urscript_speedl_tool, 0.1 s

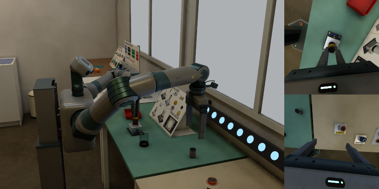R 232 552 1182, 0 100 0, 23 0 -97, 128. L -46 765 1870, 0 100 0, 67 0 74, 26. Base. Camera 890, 0 31 95, 100 0 0

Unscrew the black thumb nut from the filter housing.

speedl(in_tool([0.000, 0.000, 0.000, 0.00, 0.00, 0.00]), a=5) # right
rq_move(0) # right
speedl(in_tool([0.005, -0.001, 0.001, 0.00, -0.01, -0.17]), a=5) # left
rq_move(255) # left
set_base([0.000, 0.000, 0.00])
